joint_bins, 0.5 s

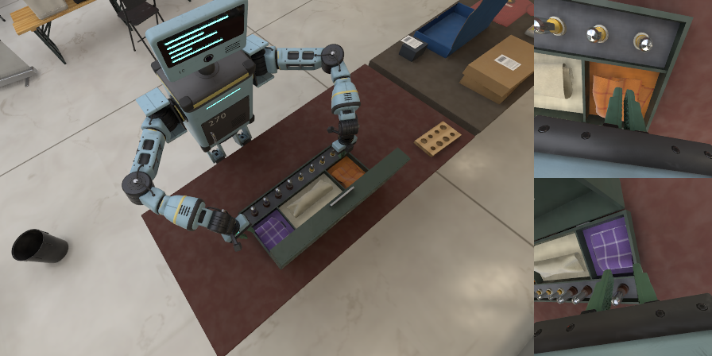R joints 110 44 -109 82 -73 58 35, 578 -242 997, 17 30 -94, 0 -95 -31, 30. L joints 112 49 -122 85 97 -63 29, 527 358 927, 5 -1 -100, 7 100 0, 5. Torso joints 494. Base. Camera 896 -270 2036, -41 21 -89, 60 79 -9

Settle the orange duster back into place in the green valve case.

128 128 128 128 128 128 128 69 107 114 125 92 140 135 115 0 128 128 128 128
